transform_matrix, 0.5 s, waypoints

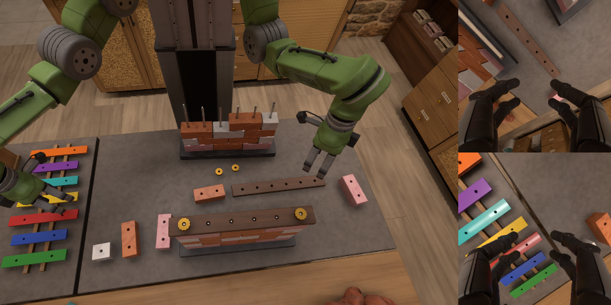R 411 -396 106, -3 16 -99, 48 87 13, 52, tips 18 -34 147, 18 34 147, -18 33 147, -18 -34 147. L 382 327 220, 13 4 -99, -78 63 -8, 49, tips 18 33 146, 18 -32 146, -18 -32 146, -18 32 146. Base. Camera 648 62 782, -47 5 -88, 6 100 2
right matrix: -0.878 0.478 -0.027 0.411 0.469 0.869 0.158 -0.396 0.099 0.126 -0.987 0.106; gripper: 0.052; thumb: 0.018 -0.034 0.147; index: 0.018 0.034 0.147; middle: -0.018 0.033 0.147; ring: -0.018 -0.034 0.147
left matrix: -0.616 -0.777 0.132 0.382 -0.779 0.625 0.043 0.327 -0.115 -0.076 -0.990 0.220; gripper: 0.049; thumb: 0.018 0.033 0.146; index: 0.018 -0.032 0.146; middle: -0.018 -0.032 0.146; ring: -0.018 0.032 0.146
base: 0.000 0.000 0.000

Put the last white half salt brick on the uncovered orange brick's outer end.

right matrix: -0.455 0.890 -0.026 0.501 0.864 0.448 0.230 -0.319 0.217 0.082 -0.973 0.095; middle: -0.018 0.034 0.147
left matrix: -0.616 -0.776 0.132 0.382 -0.779 0.625 0.043 0.327 -0.116 -0.077 -0.990 0.220; index: 0.018 -0.033 0.146; middle: -0.018 -0.033 0.146
